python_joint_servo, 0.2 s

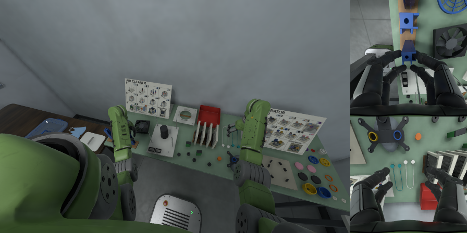R joints 6 14 40 55 125 141 30, 578 -246 210, 0 0 -100, 0 100 0, 78, tips 18 -47 146, 18 47 147, -18 47 147, -18 -47 147. L joints 34 -6 42 68 132 131 -81, 423 432 130, 0 0 -100, 100 1 0, 20, tips 18 15 147, 18 -21 147, -18 -12 147, -18 12 147. Torso joints 841. Base. Head 16 52. Camera 106 21 882, 60 17 -79, 27 -96 0
right.servo_j([0.099, 0.250, 0.693, 0.967, 2.188, 2.460, 0.519])
right.gripper.move(0.078)
right.move_thumb(0.018, -0.047, 0.146)
right.move_index(0.018, 0.047, 0.147)
right.move_middle(-0.018, 0.047, 0.147)
right.move_ring(-0.018, -0.047, 0.147)
left.servo_j([0.601, -0.108, 0.728, 1.192, 2.309, 2.283, -1.419])
left.gripper.move(0.020)
left.move_thumb(0.018, 0.015, 0.147)
left.move_index(0.018, -0.021, 0.147)
left.move_middle(-0.018, -0.012, 0.147)
left.move_ring(-0.018, 0.012, 0.147)
torso.move(0.841)
base.move(0.000, 0.000, 0.000)
head.move(0.277, 0.901)

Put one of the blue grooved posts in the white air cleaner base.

right.move_index(0.018, 0.047, 0.146)
right.move_middle(-0.018, 0.047, 0.146)
right.move_ring(-0.018, -0.047, 0.146)
left.servo_j([0.599, -0.111, 0.735, 1.194, 2.303, 2.292, -1.423])
left.gripper.move(0.003)
left.move_thumb(0.018, 0.009, 0.147)
left.move_index(0.018, -0.019, 0.147)
left.move_middle(-0.018, -0.006, 0.147)
left.move_ring(-0.018, 0.007, 0.147)
head.move(0.275, 0.901)
